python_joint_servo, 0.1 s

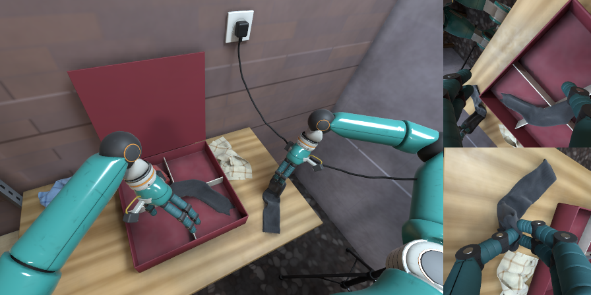R joints 117 94 -80 112 123 -73 -62, 463 -233 834, -9 40 -91, -20 89 41, 0, tips 0 -6 143, 12 7 145, -12 7 145. L joints 121 67 -66 92 122 -101 -85, 486 144 906, -31 -22 -93, 76 54 -38, 120, tips 0 70 145, 12 -68 146, -12 -68 146. Torso joints 298. Base. Camera 252 190 1447, 53 -39 -75, -51 -85 8
right.servo_j([2.045, 1.645, -1.398, 1.960, 2.141, -1.278, -1.085])
right.gripper.move(0.000)
right.move_thumb(0.000, -0.006, 0.143)
right.move_index(0.012, 0.007, 0.145)
right.move_middle(-0.012, 0.007, 0.145)
left.servo_j([2.114, 1.167, -1.149, 1.611, 2.133, -1.767, -1.490])
left.gripper.move(0.120)
left.move_thumb(0.000, 0.070, 0.145)
left.move_index(0.012, -0.068, 0.146)
left.move_middle(-0.012, -0.068, 0.146)
torso.move(0.298)
base.move(0.000, 0.000, 0.000)

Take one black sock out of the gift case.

right.servo_j([2.003, 1.655, -1.407, 1.929, 2.145, -1.256, -1.142])
right.move_thumb(0.000, -0.002, 0.141)
right.move_index(0.012, 0.002, 0.143)
right.move_middle(-0.012, 0.002, 0.143)
left.move_thumb(0.000, 0.069, 0.145)
left.move_index(0.012, -0.067, 0.147)
left.move_middle(-0.012, -0.067, 0.147)
